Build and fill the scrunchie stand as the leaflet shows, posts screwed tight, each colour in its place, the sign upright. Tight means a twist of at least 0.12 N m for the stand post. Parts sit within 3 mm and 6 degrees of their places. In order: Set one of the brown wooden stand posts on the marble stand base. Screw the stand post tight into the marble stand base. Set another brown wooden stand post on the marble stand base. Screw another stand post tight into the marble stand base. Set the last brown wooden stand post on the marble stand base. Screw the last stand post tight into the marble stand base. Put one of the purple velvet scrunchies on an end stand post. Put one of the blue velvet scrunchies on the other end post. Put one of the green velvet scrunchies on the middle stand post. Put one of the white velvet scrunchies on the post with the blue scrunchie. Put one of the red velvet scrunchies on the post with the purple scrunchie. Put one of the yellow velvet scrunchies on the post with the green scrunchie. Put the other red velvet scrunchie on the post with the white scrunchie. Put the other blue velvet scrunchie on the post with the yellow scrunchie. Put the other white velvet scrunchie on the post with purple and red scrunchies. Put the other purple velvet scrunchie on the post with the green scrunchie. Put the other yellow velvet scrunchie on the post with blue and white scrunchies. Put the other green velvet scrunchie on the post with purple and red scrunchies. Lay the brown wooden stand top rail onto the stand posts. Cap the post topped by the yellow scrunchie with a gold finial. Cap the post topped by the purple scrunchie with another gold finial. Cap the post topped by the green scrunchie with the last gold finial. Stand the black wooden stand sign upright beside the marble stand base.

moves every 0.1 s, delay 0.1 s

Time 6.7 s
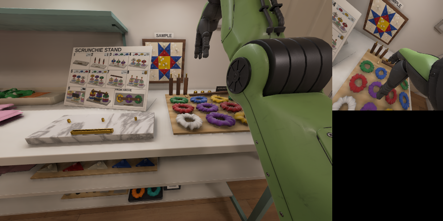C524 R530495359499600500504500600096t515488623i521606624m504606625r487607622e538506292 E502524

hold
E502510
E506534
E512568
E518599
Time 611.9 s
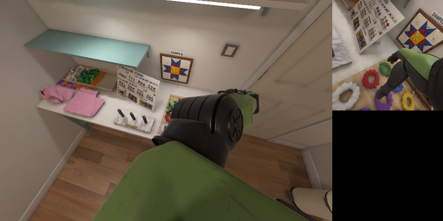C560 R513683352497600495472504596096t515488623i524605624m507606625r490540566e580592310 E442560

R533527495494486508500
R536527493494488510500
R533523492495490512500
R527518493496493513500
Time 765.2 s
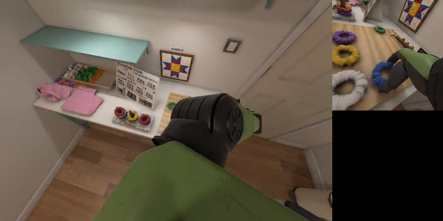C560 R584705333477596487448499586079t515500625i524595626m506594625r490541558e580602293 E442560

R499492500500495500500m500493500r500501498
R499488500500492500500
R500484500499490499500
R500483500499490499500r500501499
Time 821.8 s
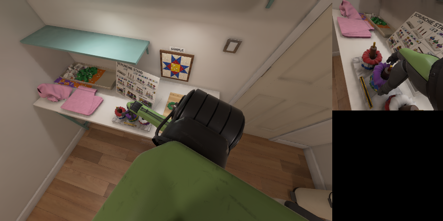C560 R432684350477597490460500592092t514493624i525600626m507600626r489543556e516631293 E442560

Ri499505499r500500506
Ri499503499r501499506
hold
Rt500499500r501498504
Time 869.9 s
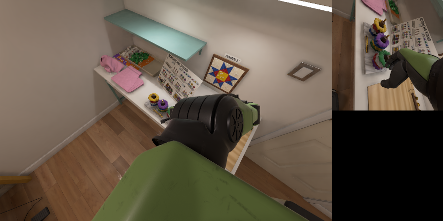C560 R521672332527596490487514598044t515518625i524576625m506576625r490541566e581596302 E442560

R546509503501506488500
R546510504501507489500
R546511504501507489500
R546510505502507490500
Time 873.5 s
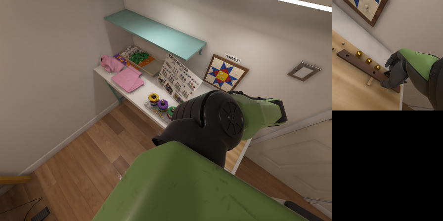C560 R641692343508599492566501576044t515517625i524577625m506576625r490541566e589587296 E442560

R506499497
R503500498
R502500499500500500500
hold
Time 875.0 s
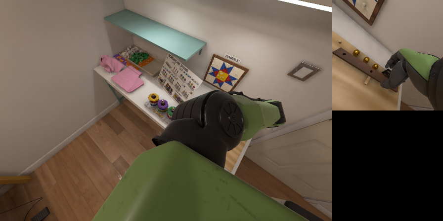C560 R642692342507599492566501575049t515516625i521573625m504587627r490541566e589588296 E442560

Rm500512500
Rm500512500
Rm500512499
Rm500512498
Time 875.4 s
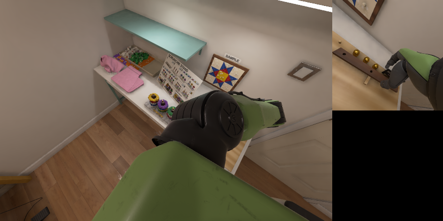C560 R642692342507599492566501575057t515516625i521573625m504602627r490541566e589588296 E442560

Rm500510498
hold
hold
R500502500
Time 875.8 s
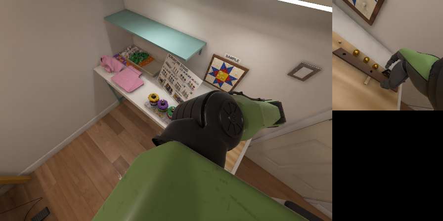C560 R642692342507599492566501575062t515515625i521573625m504611625r490541566e589588296 E442560

R500509500e500509500
R499517500e501516500
R500523501e500523500
R500523501e499524500
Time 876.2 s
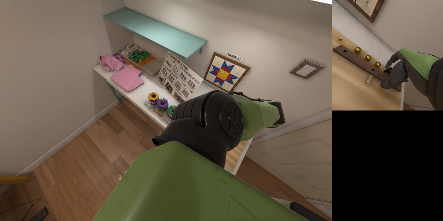C560 R642692342508599492566501576062t515515625i521573625m504612625r490541566e589588296 E442560

R500520500e501519500
R500512500e502511500
hold
hold
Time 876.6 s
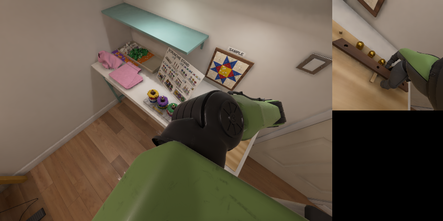C560 R642692342507599492566501575062t515515625i521573625m504612625r490541566e589588296 E442560

hold
hold
hold
Rt501509500i501495501
Rt500515501
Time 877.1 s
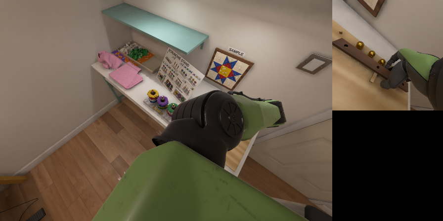C560 R642692342507599492566501575060t515517625i521572626m504612625r490541566e589588296 E442560

Rt501516500i501495501
Rt501516499i500493500
Rt503519497i500492499
Rt503522494i500490498
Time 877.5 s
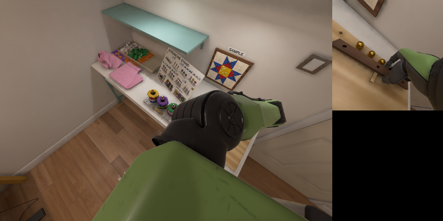C560 R642692342507599492566501575044t516531625i522569627m504612625r490541566e589588296 E442560

Rt503522494
Rt503522494
Rt503522493
Rt502522493
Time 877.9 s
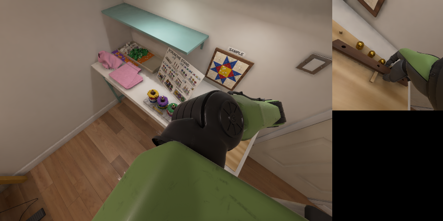C560 R642692342507599492566501575041t516537625i524574628m504612625r490541566e589588296 E442560

Rt502522493
hold
hold
R500498499
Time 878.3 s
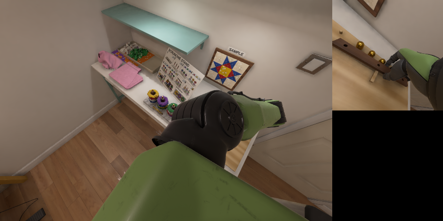C560 R642692342507599492566501575040t516538626i524575628m504612625r490541566e589588296 E442560

R498496498499500500500
R497494498
R497494498499501500500
R498496498
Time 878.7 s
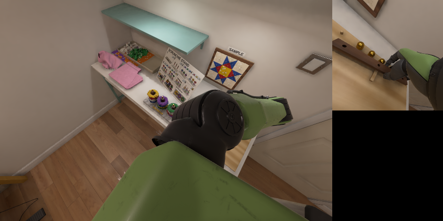C560 R641690341507599491566502575039t515540625i524576628m504612625r490541566e591583296 E442560

hold
hold
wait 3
R500500501
hold
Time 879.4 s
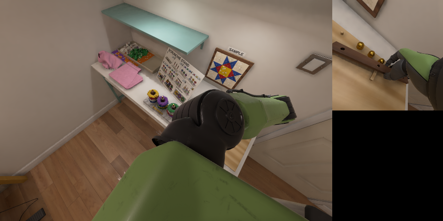C560 R641690341507599491567502575039t514540625i524576628m504612625r490541566e592582296 E442560

hold
hold
R500497500
R500491500e500491500
R500483501e500483500
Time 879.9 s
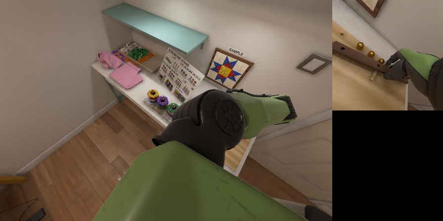C560 R641689341507599491567502575039t514540625i524576628m504612625r490541566e592582296 E442560

R500478500e500478501
R500479500e500480500
R499485500e498487498
hold
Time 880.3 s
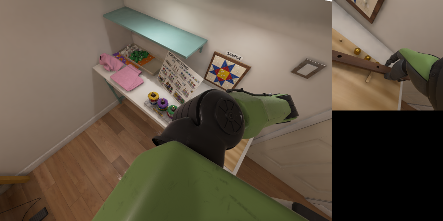C560 R641689341508599491566502575038t512541625i524576628m504612625r490541566e592582297 E442560

hold
R501500500500500500500
hold
R500499500
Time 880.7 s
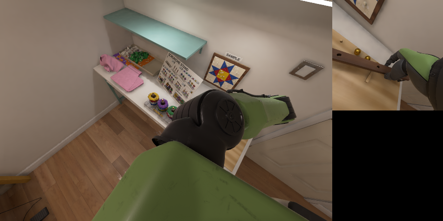C560 R641689341507599491566502575038t512541625i524576628m504612625r490541566e592582296 E442560

Rt502496500m500492501
Rt502490501m500488502
Rt502489501m499488502
Rt503493500m499488501
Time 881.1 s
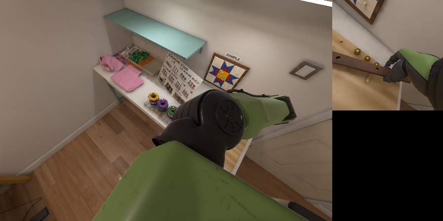C560 R641689341507599491566502575041t512528626i523566627m504601627r490541566e592582296 E442560

Rt503505499m500488500
Rt504512498m500488500
Rt503513498i500497499m501488499
Rt502511498i499495499m500488499
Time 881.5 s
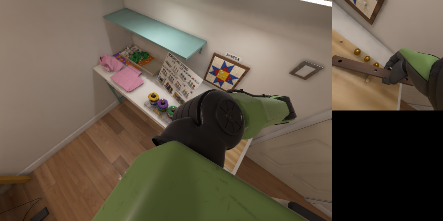C560 R641689341507599491566502575033t514528626i523565627m504587627r490541566e592582296 E442560

hold
hold
hold
R498504498
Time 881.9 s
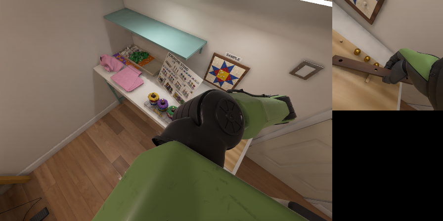C560 R641689341507599491566502575028t514529626i523567627m504578626r490541566e592582296 E442560

R496507496
R495509496
R496509496
R497509496
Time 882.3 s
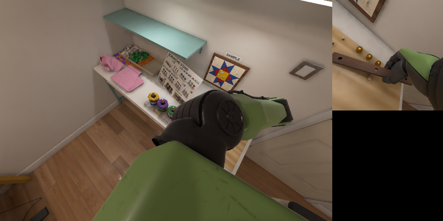C560 R640693339507599491567502575028t514529626i523567627m504578626r490541566e591586295 E442560

R497509496
R496509496
R496510496
R496510496500500500500
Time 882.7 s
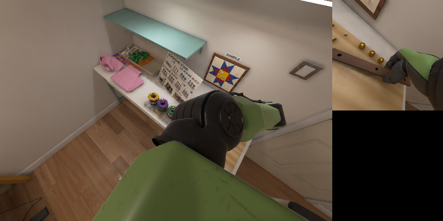C560 R638697338507599490567502575028t514529626i523567627m504578626r490541566e589590293 E442560

R496510496
R496509496
R496508496
R497505498
